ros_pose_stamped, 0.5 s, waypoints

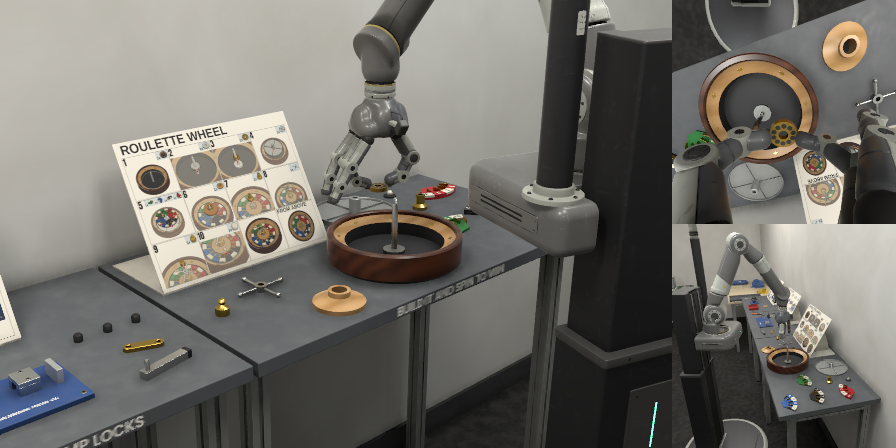R 417 201 176, 0 1 -100, 5 100 1, 28, tips 0 -27 158, 30 103 173, 0 24 160, -30 95 176. Base. Camera -1041 952 701, 85 -39 -35, -41 -91 0
pose: {position: {x: 0.4172, y: 0.2010, z: 0.1762}, orientation: {x: 0.024, y: 1.000, z: 0.003, w: 0.000}}
gripper: {position: 0.0278}
thumb: {thumb_x: 0.0000, thumb_y: -0.0273, thumb_z: 0.1582}
index: {index_x: 0.0303, index_y: 0.1029, index_z: 0.1733}
middle: {middle_x: 0.0000, middle_y: 0.0238, middle_z: 0.1604}
ring: {ring_x: -0.0303, ring_y: 0.0952, ring_z: 0.1758}
base: {forward: 0.0000, left: 0.0000, turn_left: 0.000}

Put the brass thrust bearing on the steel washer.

pose: {position: {x: 0.4489, y: 0.1450, z: 0.1542}, orientation: {x: 0.137, y: 0.991, z: -0.001, w: 0.000}}
gripper: {position: 0.0140}
thumb: {thumb_x: 0.0000, thumb_y: -0.0210, thumb_z: 0.1554}
index: {index_x: 0.0303, index_y: 0.1028, index_z: 0.1733}
middle: {middle_x: 0.0000, middle_y: 0.0143, middle_z: 0.1562}
ring: {ring_x: -0.0303, ring_y: 0.0948, ring_z: 0.1760}
base: {forward: -0.0006, left: 0.0000, turn_left: -0.001}
